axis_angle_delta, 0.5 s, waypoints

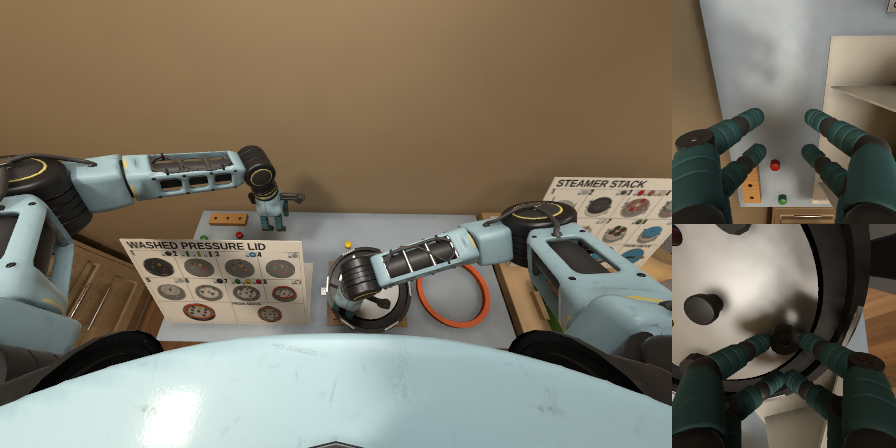R 247 -29 91, 3 8 -100, -93 37 0, 22, tips 18 -19 130, 19 20 131, -19 7 127, -19 -7 127. L 459 170 156, 0 0 -100, -100 3 0, 34, tips 18 25 131, 19 -25 131, -19 -25 131, -19 25 131. Base. Head 0 60. Camera 120 0 730, 49 0 -87, 0 -100 0

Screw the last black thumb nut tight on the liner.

right position: -1.7 -0.2 0.2; rotation: 0.00 0.00 1.00 56.2; gripper: 2.9; thumb: 0.0 -0.3 0.0; index: 0.0 0.3 0.0; middle: 0.0 1.2 0.2; ring: 0.0 -1.2 0.2
left position: 0.0 0.0 0.0; gripper: 3.4; thumb: 0.0 0.1 0.0; index: 0.0 0.0 0.0; middle: 0.0 0.0 0.0; ring: 0.0 0.0 0.0
base: 0.0 0.0 0.0
